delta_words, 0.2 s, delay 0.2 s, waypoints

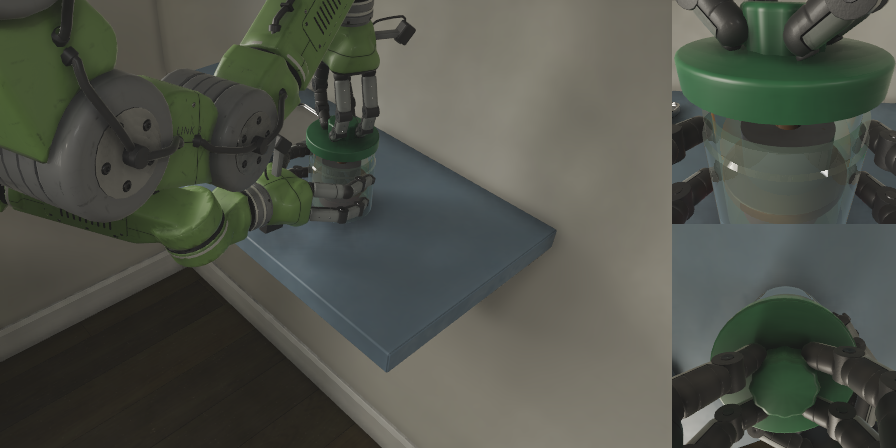R 29 449 769, 0 100 0, 36 0 -93, 20, tips 19 -17 146, 18 18 146, -18 17 146, -18 -16 146. L 22 530 760, 67 19 72, 73 0 -68, 89, tips 19 53 147, 18 -52 147, -18 -51 147, -18 52 147. Base. Camera 1446, 3 63 78, 100 -4 0

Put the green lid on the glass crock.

R down 14 near 2 close 14t499514494i501477490m501478491r500522490 L right 0 tipaway 0 close 15t500484500i500527498m500526498r500474499 B500500500
